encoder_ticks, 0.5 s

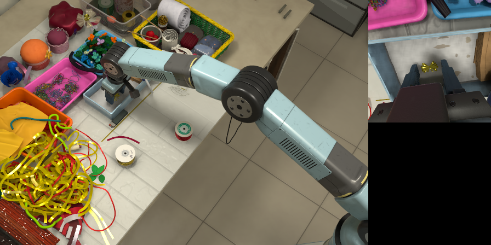R joints -44 67 9 50 -10 57 6, 782 672 21, 8 9 -99, 71 -70 0, 46. Camera -141 677 1450, 48 -13 -87, -15 -99 7
1549,2812,2146,2616,1940,2691,2117,46

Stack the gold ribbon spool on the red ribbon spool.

1550,2789,2147,2631,1941,2700,2118,46
